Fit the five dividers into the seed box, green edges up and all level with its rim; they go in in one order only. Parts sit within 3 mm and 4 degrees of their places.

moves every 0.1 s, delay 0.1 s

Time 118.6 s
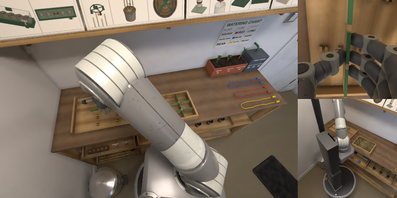C558 R435693352497599512471487595000t500487676i530510678m500510678r470510678e483550295 E505558

R535497503500487500500
R534498503499487500500
R531498504499487500500
R529498505500486500500
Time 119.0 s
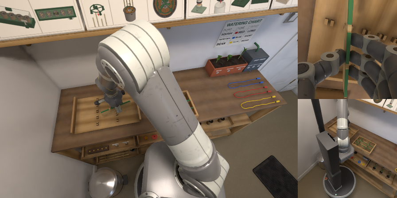C558 R452691354494599511450487586000t500487676i530510678m500510678r470510678e494545299 E505558

R528498504500486499500
R528498504500486499500
R528499504499486500500
R527498504499486500500
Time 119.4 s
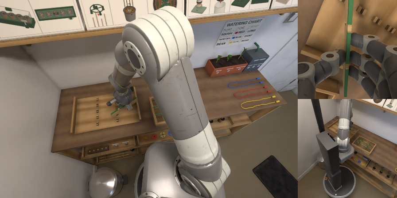C558 R464690356492599509432488572000t500487676i530510678m500510678r470510678e504542303 E505558

R526498504500487500500
R525498502500487500500
R524498502500486500500
R524498503500486500500
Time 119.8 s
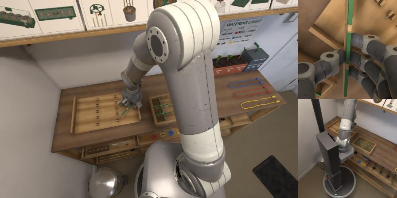C558 R474690358490599508420487558000t500487676i530510678m500510678r470510678e514540306 E505558

R524498504500486500500
R525499503499486500500
R525500503499487500500
R525500504500487500500
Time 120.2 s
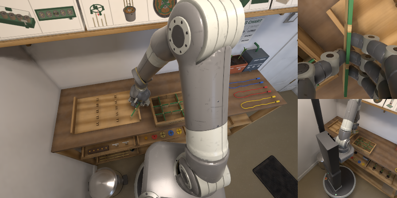C558 R485689359489599505409488539000t500487676i530510678m500510678r470510678e523539308 E505558

R527501505500486500500
R529501505500486500500
R530500504500487500500
R530499503500486500500
